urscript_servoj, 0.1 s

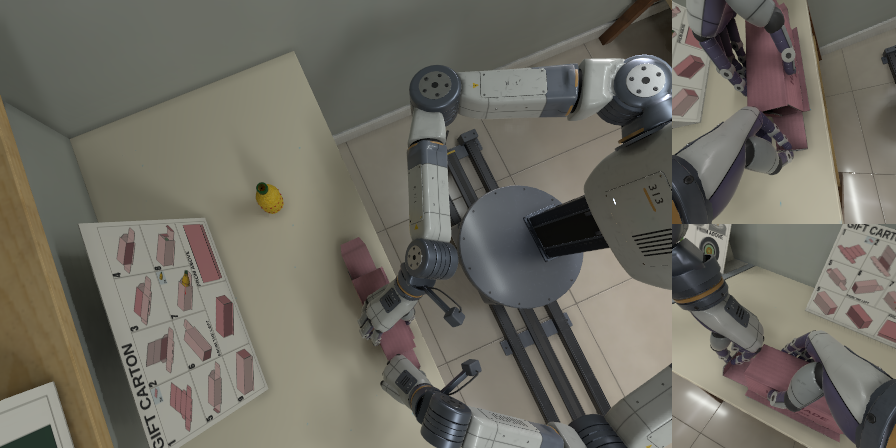R joints 75 30 -78 98 53 -60 74, 611 6 76, -3 41 -91, 100 9 1, 63, tips 15 12 124, 20 92 128, 4 88 125, -13 88 121, -28 90 108. L joints 63 24 -53 76 67 -87 -23, 614 112 22, -12 25 -96, -42 86 28, 0, tips 15 -38 124, 17 -51 125, 7 -45 63, -10 -43 56, -22 -42 51. Torso joints 591. Camera 692 -109 989, -6 -15 -99, -92 40 0
servoj([1.3067, 0.5252, -1.3553, 1.7057, 0.9179, -1.0432, 1.2949]) # right
rq_move(89) # right
set_thumb([0.015, 0.012, 0.124]) # right
set_index([0.020, 0.092, 0.128]) # right
set_middle([0.004, 0.088, 0.125]) # right
set_ring([-0.013, 0.088, 0.121]) # right
set_little([-0.028, 0.090, 0.108]) # right
servoj([1.1007, 0.4107, -0.9254, 1.3331, 1.1727, -1.5251, -0.4029]) # left
rq_move(255) # left
set_thumb([0.015, -0.038, 0.124]) # left
set_index([0.017, -0.051, 0.125]) # left
set_middle([0.007, -0.045, 0.063]) # left
set_ring([-0.010, -0.043, 0.056]) # left
set_little([-0.022, -0.042, 0.051]) # left
set_torso([0.591])

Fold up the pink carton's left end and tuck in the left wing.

servoj([1.3046, 0.5230, -1.3582, 1.7098, 0.9031, -1.0433, 1.3019]) # right
rq_move(127) # right
set_thumb([0.015, 0.027, 0.122]) # right
set_index([0.020, 0.091, 0.128]) # right
set_middle([0.005, 0.077, 0.124]) # right
set_ring([-0.013, 0.087, 0.121]) # right
set_little([-0.028, 0.089, 0.109]) # right
servoj([1.1102, 0.4091, -0.9268, 1.3308, 1.1751, -1.5407, -0.4006]) # left
set_thumb([0.018, -0.055, 0.117]) # left
set_index([0.020, -0.035, 0.117]) # left
set_ring([-0.011, -0.043, 0.056]) # left
